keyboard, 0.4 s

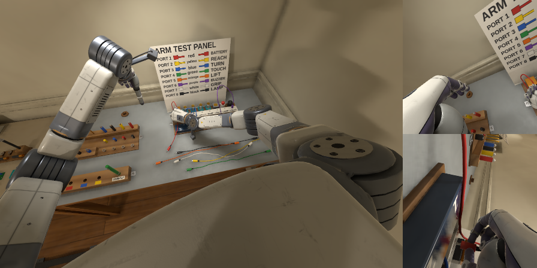R -149 684 600, -13 47 88, -99 -12 -8, 1, tips 17 35 106, 19 57 108, 7 45 64, -10 43 57, -21 41 52. L -255 385 446, 0 100 0, 46 0 -89, 96, tips 15 12 123, 21 -106 124, 4 -106 125, -13 -107 122, -28 -104 102. Base. Camera 741, 0 84 54, 100 0 0

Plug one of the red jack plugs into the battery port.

R> d1 f10 s1 x1 index 0 -1 0 middle 0 0 -1 ring 0 1 -1
